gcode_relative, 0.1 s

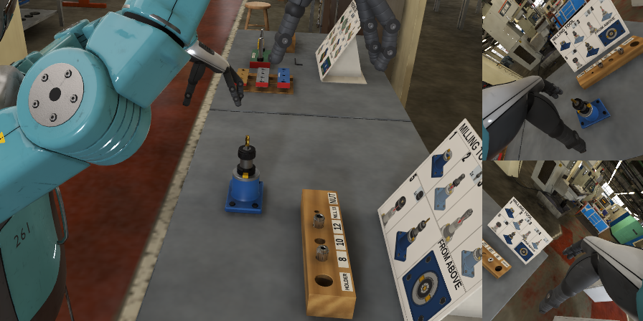R 564 -104 529, 0 0 -100, 100 0 0, 96, tips 15 -12 123, 21 106 124, 4 106 125. L 415 402 270, 1 0 -100, -100 -9 -1, 96, tips 15 12 123, 22 -105 124, 4 -106 126. Base. Camera 450 -661 691, 3 88 -48, 100 -2 3

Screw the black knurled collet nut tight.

T2 G91 G1 X-3.5 Y0.4 Z0.8 A0.0 B0.0 C0.0 S95.9
